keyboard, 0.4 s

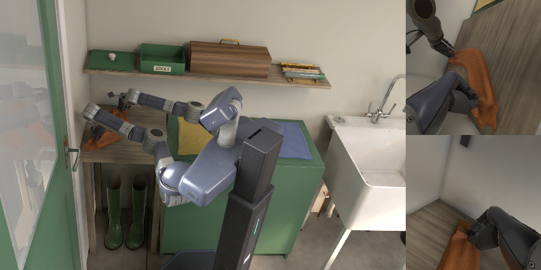R -293 1228 1794, -26 95 16, -16 -20 97, 0, tips 13 37 124, 22 48 125, 4 49 125, -13 47 122, -28 49 110. L -356 1228 1527, -28 96 0, -39 -11 -91, 0, tips 13 -37 125, 18 -50 125, 4 -50 126, -12 -47 122, -28 -49 109. Base. Camera 2098, 7 60 80, 99 -12 0

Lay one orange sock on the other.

R> d3 f18 s3 k1 l3 L> d5 f18 s3 i1 q1 l2
